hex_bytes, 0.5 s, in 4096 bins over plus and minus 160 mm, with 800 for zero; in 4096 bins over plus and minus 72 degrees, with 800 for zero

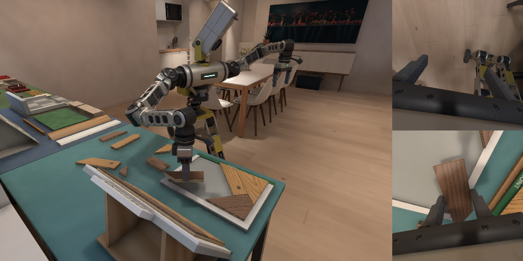R -40 456 587, 0 100 -10, -2 -10 -100, 49. L 503 280 1213, 0 100 0, -82 0 -57, 110. Base. Camera 531, 0 44 90, 100 1 0

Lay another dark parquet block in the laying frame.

BFB9838C77F081173699F800800800800800800000800800800
